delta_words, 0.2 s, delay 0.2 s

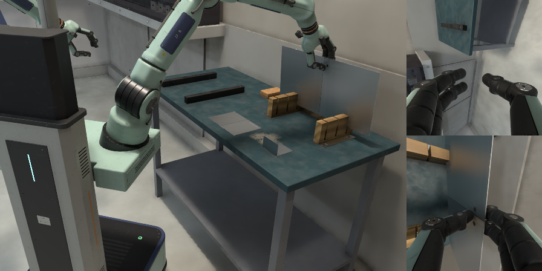R 488 391 1407, 51 81 30, 70 -59 41, 0, tips 0 -12 175, 15 8 177, -15 8 177. L -546 427 1757, 52 67 53, -47 74 -48, 30, tips 0 27 177, 15 -25 178, -15 -25 178. Camera 1451, 1 45 89, 100 -1 0

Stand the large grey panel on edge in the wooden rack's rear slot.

R right 4 down 17 away 2 tipright 1t500518492i500484491m500481489 L left 1 tipaway 0 close 1t500499500i500500500m500500500
